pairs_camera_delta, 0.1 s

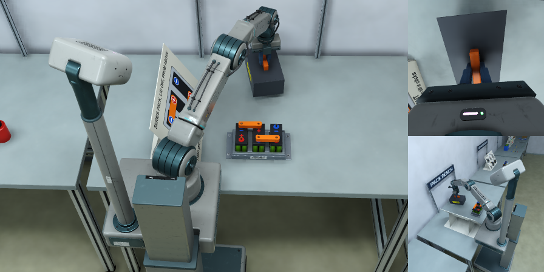R 243 -300 2178, 6 62 79, 99 -13 3, 18. Base. Camera 1660, -5 -62 -79

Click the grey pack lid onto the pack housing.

position x=-4 y=-15 z=-35 rotation rx=+0.1 ry=+1.1 rz=+1.4 grip=-17 | base forward=+0 left=+0 turn_left=+0.0
